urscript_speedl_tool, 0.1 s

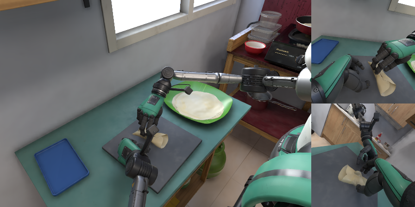R -20 567 510, -15 95 -27, -46 -31 -83, 42, tips 14 18 124, 24 75 125, 6 76 125, -10 40 66, -21 39 59. L -54 572 447, 34 71 62, 88 0 -48, 24, tips 15 -19 124, 15 -74 125, 6 -43 74, -10 -40 66, -22 -39 60. Base. Camera 611, 0 65 76, 100 0 0

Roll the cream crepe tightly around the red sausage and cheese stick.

speedl(in_tool([0.001, 0.007, 0.007, 0.31, 0.00, 0.01]), a=5) # right
rq_move(134) # right
set_thumb([0.008, -0.017, 0.000]) # right
set_index([0.000, 0.012, 0.000]) # right
set_middle([0.000, 0.020, 0.000]) # right
set_ring([0.000, 0.000, 0.000]) # right
set_little([0.000, 0.000, 0.000]) # right
speedl(in_tool([-0.021, -0.003, -0.013, 0.00, 0.00, 0.00]), a=5) # left
rq_move(191) # left
set_thumb([0.000, 0.000, 0.000]) # left
set_index([0.000, 0.000, 0.000]) # left
set_middle([0.000, 0.000, 0.000]) # left
set_ring([0.000, 0.000, 0.000]) # left
set_little([0.000, 0.000, 0.000]) # left
set_base([0.000, 0.000, 0.00])
